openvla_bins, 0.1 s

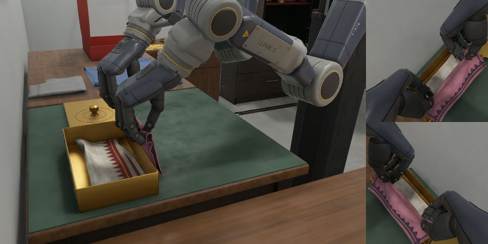R -125 -36 698, 4 93 37, -75 27 -60, 0, tips 16 43 123, 21 56 126, 4 54 125, -12 50 122, -27 51 109. L -72 18 583, -1 88 48, 100 -3 7, 0, tips 17 -42 123, 22 -55 127, 5 -53 125, -12 -48 121, -27 -49 109. Base. Camera 359, 1 -91 -41

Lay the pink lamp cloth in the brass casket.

121 134 128 128 128 128 0 128 130 127 128 127 127 128 128 128 128 128 128 128 128 128 122 134 128 128 128 128 1 128 127 127 128 129 127 128 128 128 128 128 128 128 128 128 128 128 128
